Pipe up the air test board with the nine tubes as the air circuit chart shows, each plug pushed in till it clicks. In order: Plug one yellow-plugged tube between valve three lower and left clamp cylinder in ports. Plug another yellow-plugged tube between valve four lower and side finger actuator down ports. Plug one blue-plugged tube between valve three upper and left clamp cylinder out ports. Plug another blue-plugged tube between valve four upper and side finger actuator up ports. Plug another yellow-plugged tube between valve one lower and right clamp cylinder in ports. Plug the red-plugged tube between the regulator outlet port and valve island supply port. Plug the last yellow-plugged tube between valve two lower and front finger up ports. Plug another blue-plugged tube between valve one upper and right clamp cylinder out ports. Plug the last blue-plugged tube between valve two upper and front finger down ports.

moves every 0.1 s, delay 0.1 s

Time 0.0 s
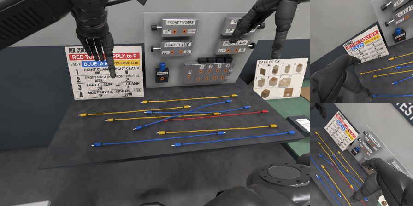C544 R563529335500600500458500591096t515488623i521606624m504606625r487607622l472604602e623528277 L465546341500600500543500410096t515512623i521394624m504394625r487393622l472396602e413524276 E475542

R499499499 L499499499
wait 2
L499500500
Re501501502 Le501498500
hold
Re502501503 Le500497500
hold
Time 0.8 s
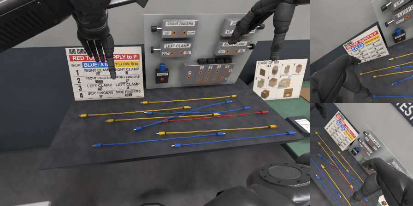C544 R563530336500600500458500591096t515488623i521606624m504606625r487607622l472604602e623529277 L465547341500600500543500409096t515512623i521394624m504394625r487393622l472396602e412524277 E475542

Re502501503 Le500496500
Re502502504 Le500496500
R499499500e502502505 Le499494500
Re502503505
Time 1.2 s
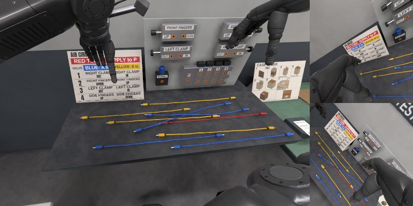C543 R563533337500600500458500591096t515488623i521606624m504606625r487607622l472604602e623532279 L464551342500600500543500410096t515512623i521394624m504394625r487393622l472396602e411527277 E475542

Re501504506 L499500499e500496500
Re501504507 Le500495500
Re501505508 Le500494500
Re500506509 Le500494500
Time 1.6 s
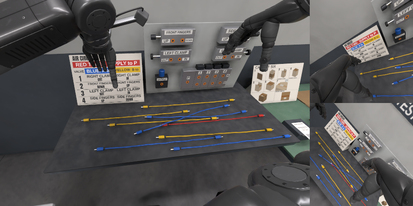C543 R562538338500600500458500591096t515488623i521606624m504606625r487607622l472604602e623538282 L464555343500600500543500410096t515512623i521394624m504394625r487393622l472396602e410529278 E475542

Re499509511 Le500495500
Re499507510 Le500495500
R498498499e501500503 Le500494500
Re504491492 Le500495501
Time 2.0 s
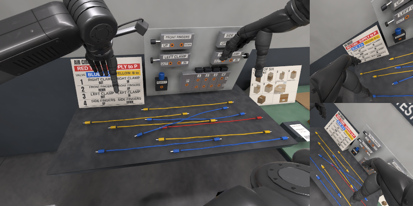C543 R562542339500600500458500591096t515488623i521606624m504606625r487607622l472604602e623545287 L463559344500600500543500410096t515512623i521394624m504394625r487393622l472396602e409531279 E475542

Re505485485 Le500495501
Re505484483 Le500495500
Re505486485 Le500495500
Re504487487
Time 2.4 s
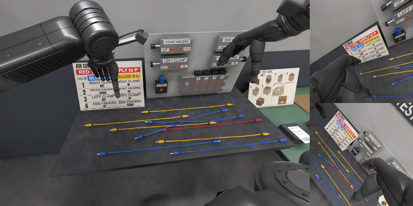C542 R561546339500600499458501591096t515488623i521606624m504606625r487607622l472604602e624544283 L463564345500600500543500410096t515512623i521394624m504394625r487393622l472396602e408533279 E475542

Re503488489
Re503489490
Re502492492 L499499499
Re502491491
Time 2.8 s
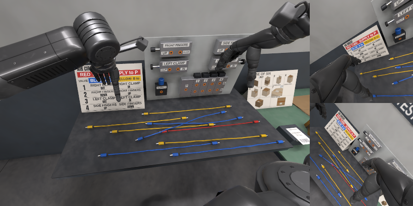C542 R561550340500600499458500591096t515488623i521606624m504606625r487607622l472604602e625544280 L463568345500600500543500410096t515512623i521394624m504394625r487393622l472396602e408536280 E475542

hold
R499497499e501494495 Le501497501
Re501496496
hold
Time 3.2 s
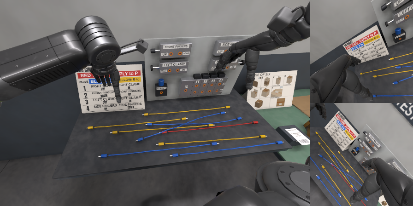C542 R561552340500600500458500591096t515488623i521606624m504606625r487607622l472604602e625543278 L463569345500600500543500410096t515512623i521394624m504394625r487393622l472396602e407536280 E475542

hold
hold
hold
E509502
E533508
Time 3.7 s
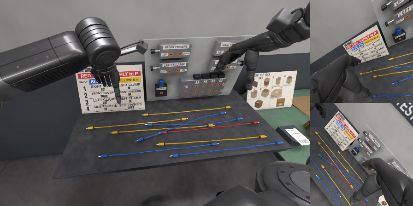C542 R561552340500600500458500591096t515488623i521606624m504606625r487607622l472604602e625542277 L463569345500600500543500409096t515512623i521394624m504394625r487393622l472396602e407536280 E475542

E563516
E586522
E588522
E568517
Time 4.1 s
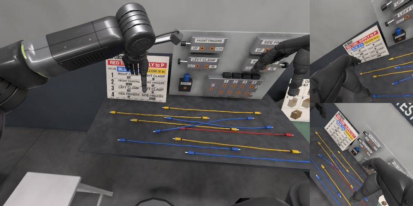C546 R587550321500600500482500598096t515488623i521606624m504606625r487607622l472604602e633541245 L493568352500600500518500402096t515512623i521394624m504394625r487393622l472396602e423535302 E489545

hold
hold
hold
hold
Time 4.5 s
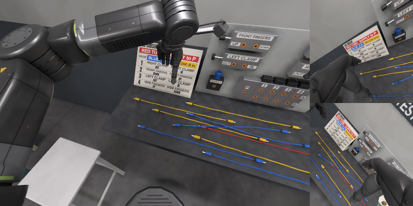C548 R602550305500600500500500600096t515488623i521606624m504606625r487607622l472604602e634540221 L515567351500600500500500400096t515512623i521394624m504394625r487393622l472396602e437534315 E500548

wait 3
Lm500502500
Li498500500m500519499r500511501l500502501
Li496500500m500544485r500542494l502524507
Li495500500m502556462r502564467l506554496
Li496500500m502543456r503553448l507562468
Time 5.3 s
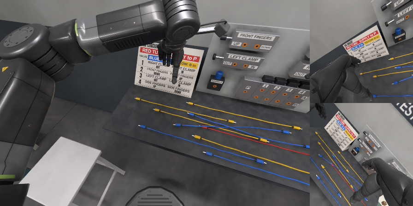C548 R602550304500600500501500600096t515488623i521606624m504606625r487607622l472604602e634540220 L516567351500600500500500400093t515512623i519394624m504414623r487408622l472401605e438534316 E500548

Lm502519467r502525452l504540454
Lm501505486l502513464
Lm500502493
Lm500500495r500500498
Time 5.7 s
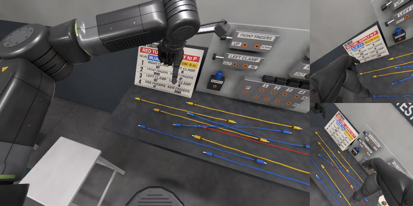C548 R602550304500600500501500600096t515488623i521606624m504606625r487607622l472604602e634540220 L516567351500600500500500400072t515512623i515395624m506456579r490460569l478462566e438534316 E500548

Rm500498500 Lr500500499l501500498
Ri498500500m500481499r500489501l500498501
Ri496500500m500456485r500458494l502476507 Ll500500498
Ri495500500m502444462r502436467l506446496 Ll500500498
